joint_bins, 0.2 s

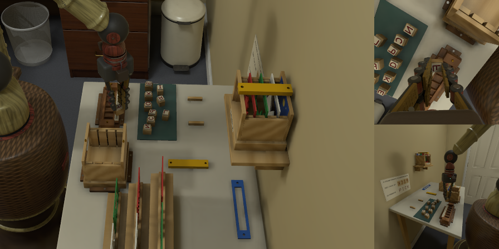R joints -13 -21 39 118 -1 43 63, 369 78 905, 0 -1 -100, -76 -65 0, 18. Torso joints 118. Camera 628 -911 1979, -3 66 -75, 99 12 6

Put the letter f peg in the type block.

126 120 128 137 130 126 185 27 128
